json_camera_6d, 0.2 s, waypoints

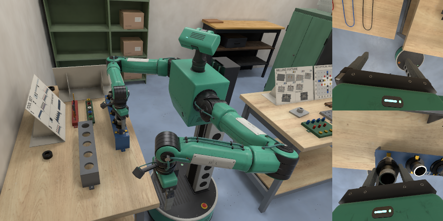R -263 77 1282, -9 83 55, -57 -50 65, 63. L -15 277 760, -9 82 56, -34 -55 76, 110. Base. Camera 960, 9 -83 -56
{"right": {"position": [-0.263, 0.077, 1.282], "rotation": [-0.815, 0.260, -0.518, -0.573, -0.497, 0.652], "gripper": 0.063}, "left": {"position": [-0.015, 0.277, 0.760], "rotation": [-0.935, 0.126, -0.330, -0.343, -0.552, 0.760], "gripper": 0.110}, "base": [0.000, 0.000, 0.000]}

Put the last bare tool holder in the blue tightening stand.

{"right": {"position": [-0.265, 0.100, 1.297], "rotation": [-0.815, 0.261, -0.518, -0.573, -0.496, 0.652], "gripper": 0.053}, "left": {"position": [-0.015, 0.277, 0.760], "rotation": [-0.935, 0.125, -0.331, -0.343, -0.551, 0.761], "gripper": 0.110}, "base": [0.000, 0.000, 0.000]}
